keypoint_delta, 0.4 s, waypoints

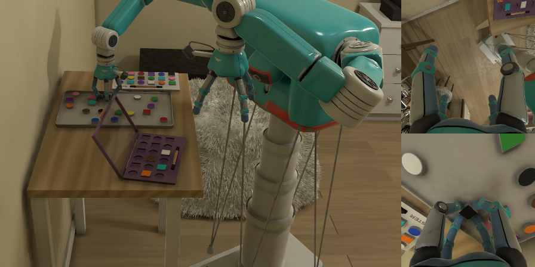R -276 894 1696, 0 100 0, -99 0 -13, 26, tips 0 -19 124, 20 0 123, 0 20 123, -20 0 123. L 87 552 1045, 0 100 0, -54 0 84, 126, tips 0 73 123, 73 0 123, 0 -73 123, -73 0 123. Base. Camera 911, 3 52 85, 100 -6 0

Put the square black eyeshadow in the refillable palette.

R500497501482501497517501501t500505498i495500498m500495498r505500498 L499500500 B500500500
